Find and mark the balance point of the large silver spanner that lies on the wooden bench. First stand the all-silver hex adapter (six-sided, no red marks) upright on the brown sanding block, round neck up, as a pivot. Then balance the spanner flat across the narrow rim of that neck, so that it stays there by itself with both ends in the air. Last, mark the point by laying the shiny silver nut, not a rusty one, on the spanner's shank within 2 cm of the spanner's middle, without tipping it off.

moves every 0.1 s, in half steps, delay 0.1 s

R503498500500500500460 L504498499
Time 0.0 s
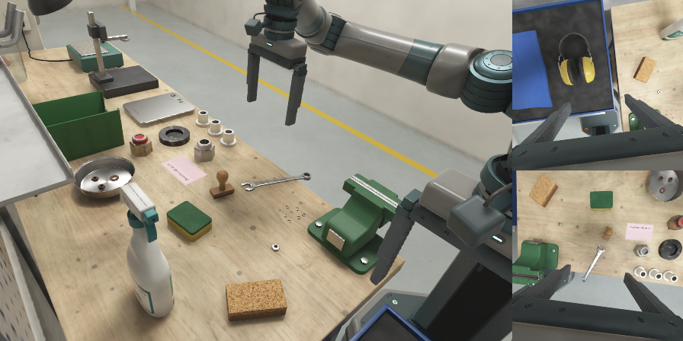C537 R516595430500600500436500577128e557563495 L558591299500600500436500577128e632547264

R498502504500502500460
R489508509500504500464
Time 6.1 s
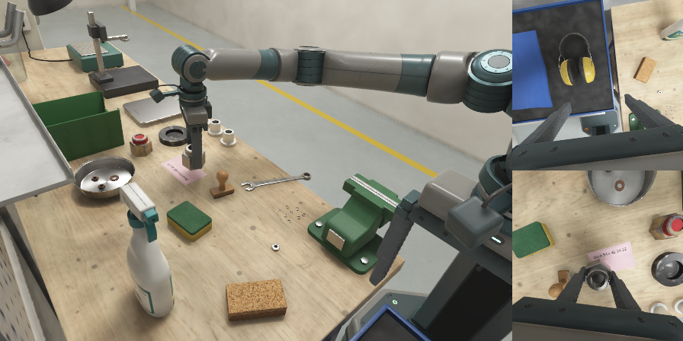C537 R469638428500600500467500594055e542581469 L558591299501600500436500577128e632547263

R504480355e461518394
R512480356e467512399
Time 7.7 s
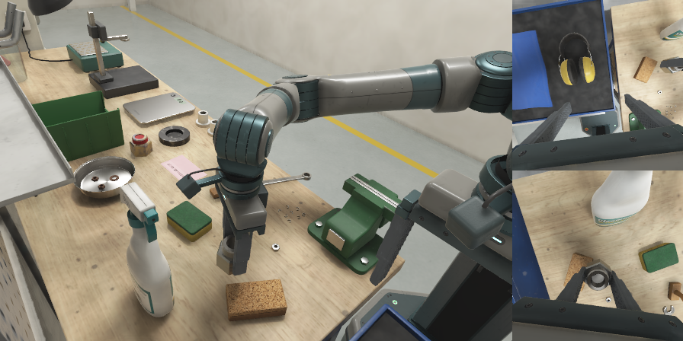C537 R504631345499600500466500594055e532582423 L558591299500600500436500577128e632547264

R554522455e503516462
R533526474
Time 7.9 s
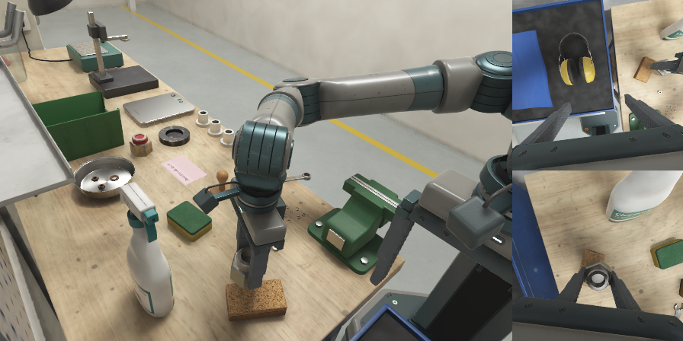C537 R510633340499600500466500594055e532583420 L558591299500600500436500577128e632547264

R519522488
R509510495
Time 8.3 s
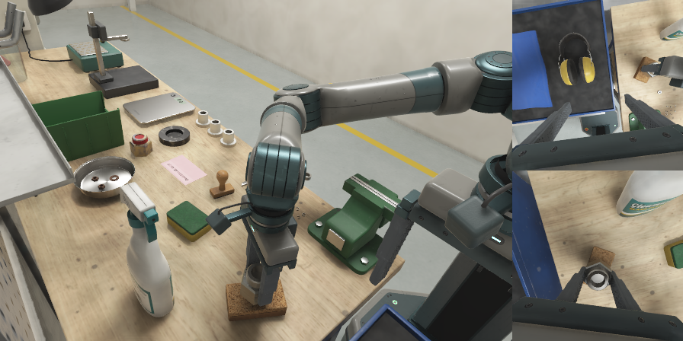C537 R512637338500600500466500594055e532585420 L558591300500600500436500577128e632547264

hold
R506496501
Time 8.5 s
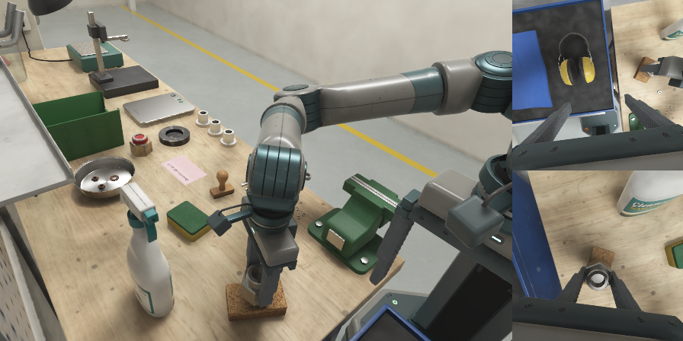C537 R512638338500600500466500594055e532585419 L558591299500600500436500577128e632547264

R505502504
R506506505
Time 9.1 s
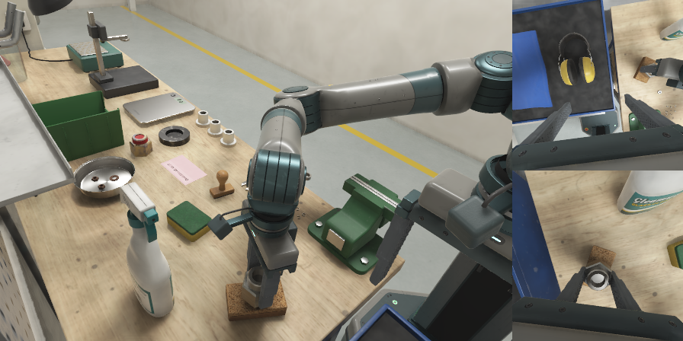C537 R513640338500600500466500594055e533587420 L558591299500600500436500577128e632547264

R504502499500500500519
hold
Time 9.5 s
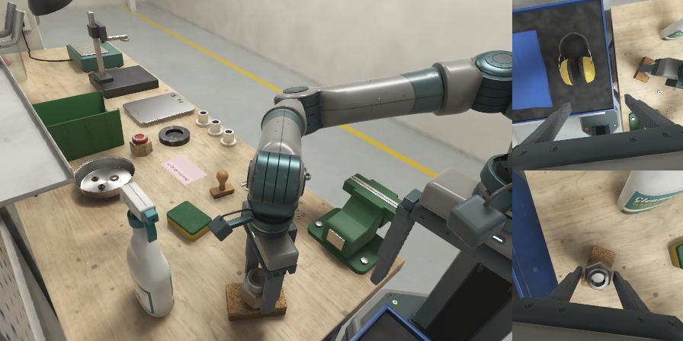C537 R513641338500600500466500594074e533587420 L558591299500600500436500577128e632547264

hold
hold
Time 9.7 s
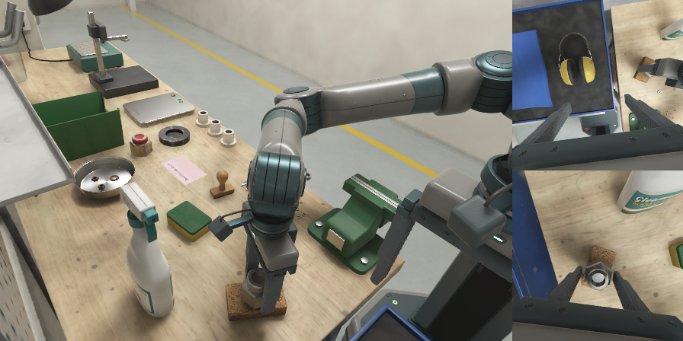C537 R513641338500600500466500594074e533587420 L558591299500600500436500577128e632547264

hold
hold
R503484500
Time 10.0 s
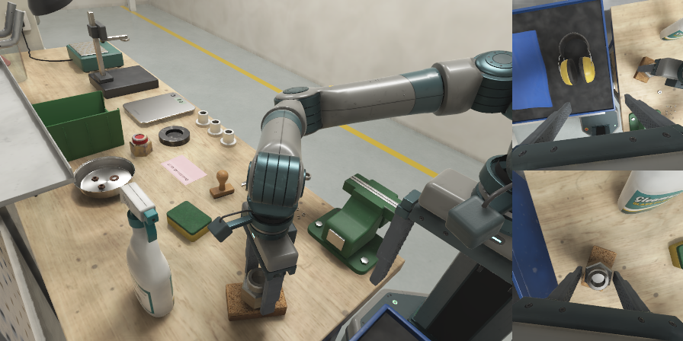C537 R513641338500600500466500594074e533587420 L558591299500600500436500577128e632547264

R503468500
R503442500e493466491
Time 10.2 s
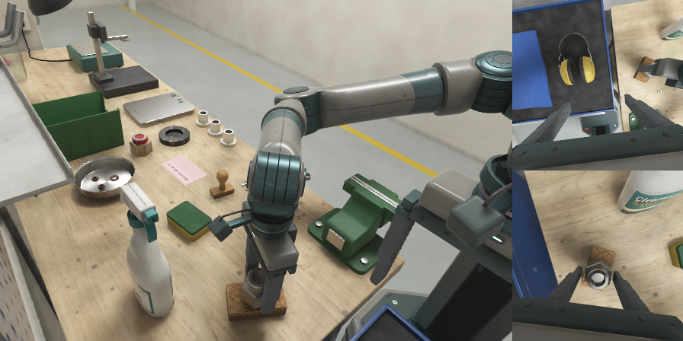C537 R513639338500600500466500594074e533586420 L558591299500600500436500577128e632547264

R504420505e489444496
R507404522e487422515
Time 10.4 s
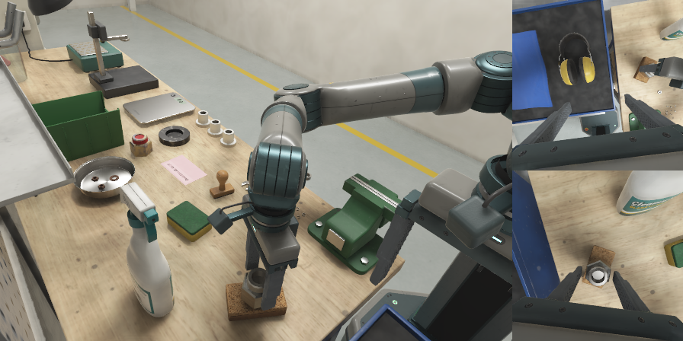C537 R513634338500600500466500594074e532582420 L558591299500600500436500577128e632547264

R510404545e488418537
R514430580e495442575
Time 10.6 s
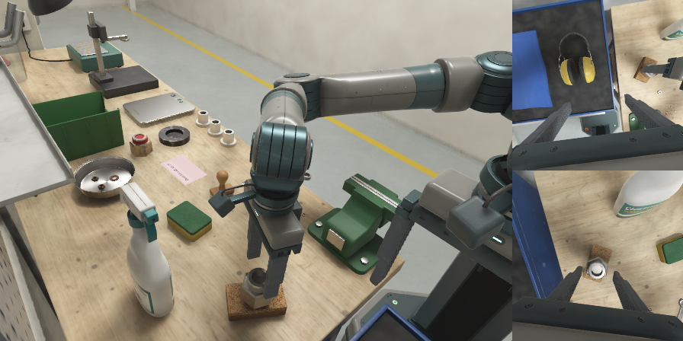C537 R513626341499600500466500594074e531575423 L558591299500600500436500577128e632547264

R521464608
R523490627
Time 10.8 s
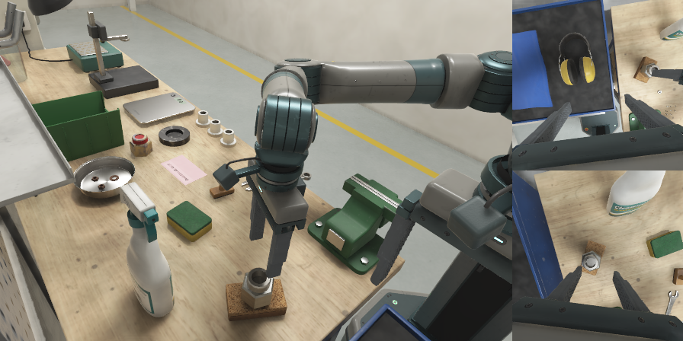C537 R514622349499600499466500594074e531572431 L558591299500600500436500577128e632547264

R523504634502500499466
R523508634
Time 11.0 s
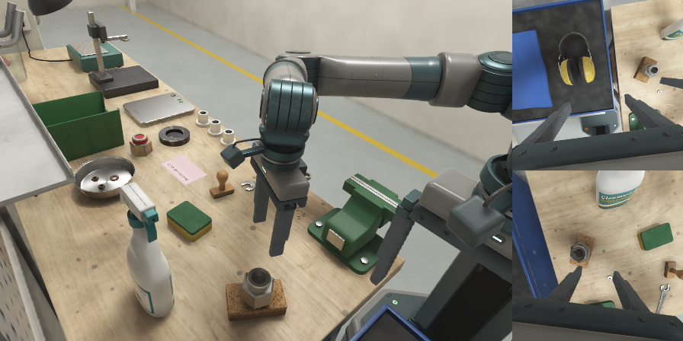C537 R516622360499600499466500594063e532572442 L558591300500600500436500577128e632547264

R524510636
R526510634
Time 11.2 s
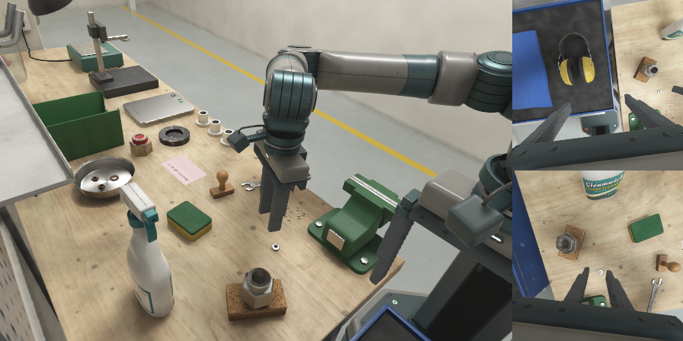C537 R518623371499600500466500594040e535572453 L558591299500600500436500577128e632547264

R524508636
R524508636502502499500
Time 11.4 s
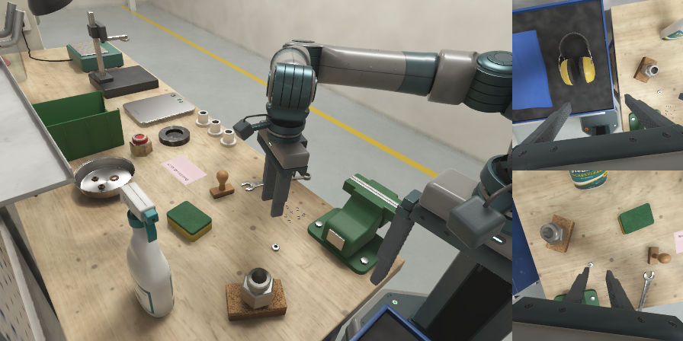C537 R519624383499600500466500594040e539571464 L558591299500600500436500577128e632547264

R524510636
R524512636
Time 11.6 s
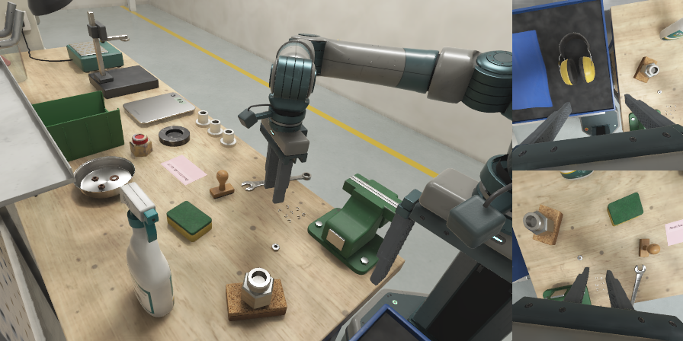C537 R521625394499600500467500594040e544570475 L558591300500600500436500577128e632547264

R525516633
R523522631
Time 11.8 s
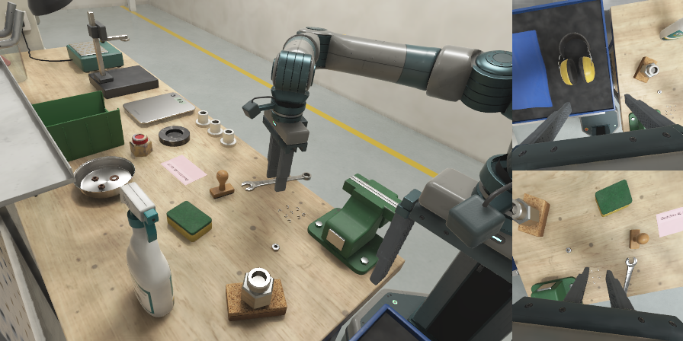C537 R523626405500600500467500594040e550568485 L558591300500600500436500577128e632547264

R524530628
R521544618
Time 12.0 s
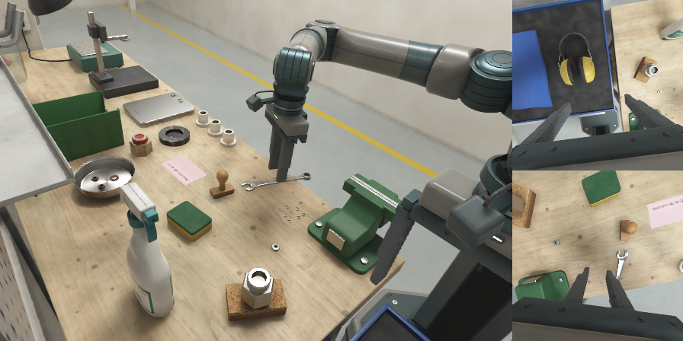C537 R525629416500600500467500594040e557565495 L558591299500600500436500577128e632547264

R519554606
R515562582
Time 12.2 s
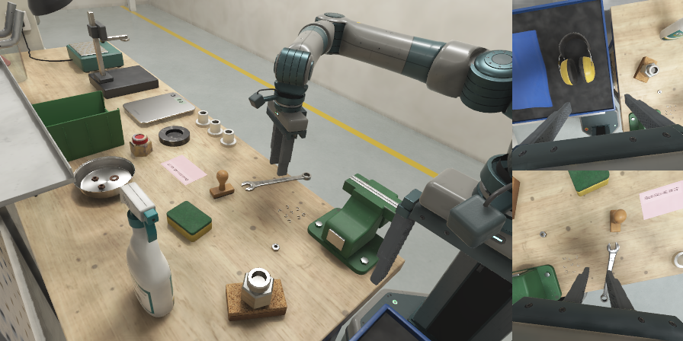C537 R526633425500600500467500594040e564562501 L558591300500600500436500577128e632547264

R510562555
R507554532
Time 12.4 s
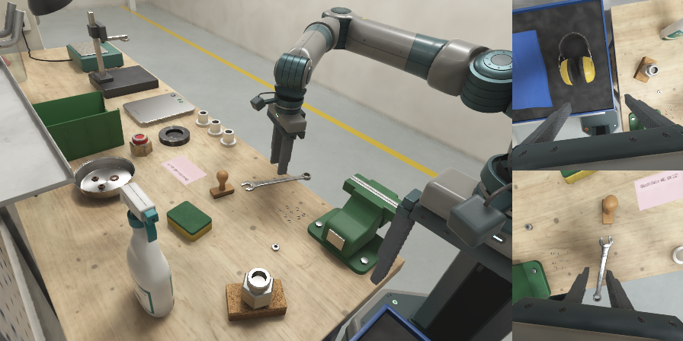C537 R527639431500600500467500594040e568560505 L558591300500600500436500577128e632547264

R505540516
R503522508
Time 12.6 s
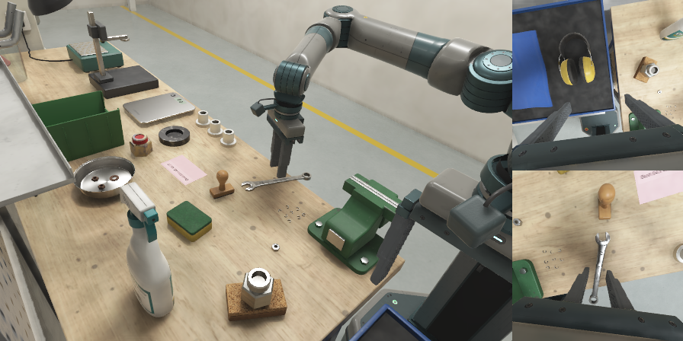C537 R527643433500600500467500594040e569560505 L558591299500600500436500577128e632547264

hold
hold
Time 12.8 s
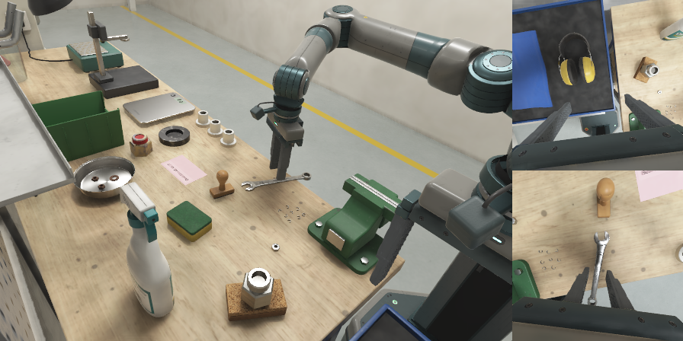C537 R527644433500600500467500594040e569560505 L558591299500600500436500577128e632547264

hold
hold
R503508498
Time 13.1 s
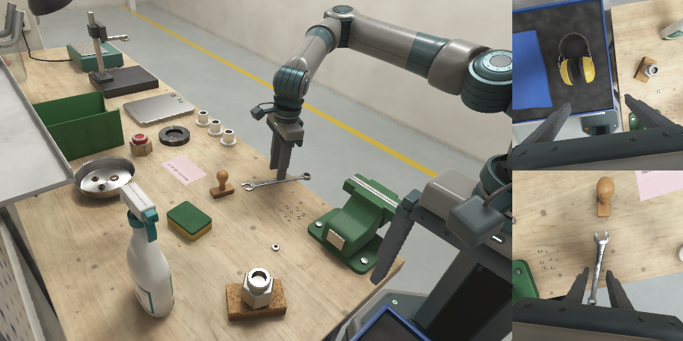C537 R527644433500600500467500594040e569560506 L558591299500600500436500577128e632547264

R504520499
R504532499
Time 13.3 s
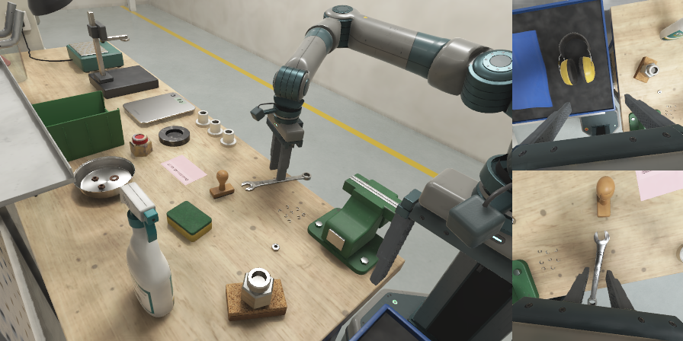C537 R527646433500600500467500594040e568560505 L558591299500600500436500577128e632547264

R503534500
R502530499
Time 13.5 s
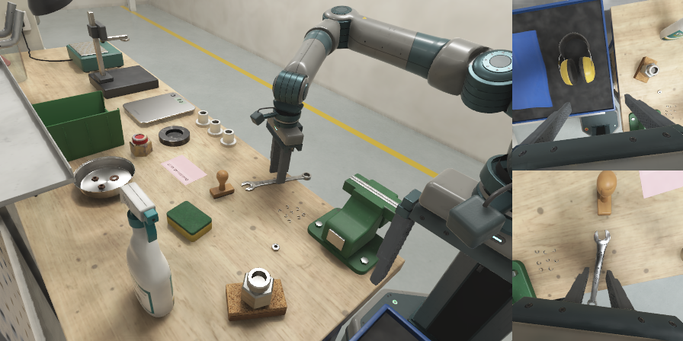C537 R527649433500600500467500594040e568560505 L558591299500600500436500577128e632547264

R503522500
hold
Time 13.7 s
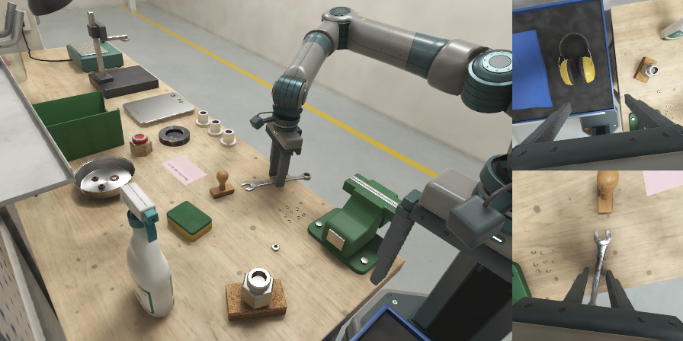C537 R527651433500600500467500594040e567561504 L558591299500600500436500577128e632547264

hold
hold
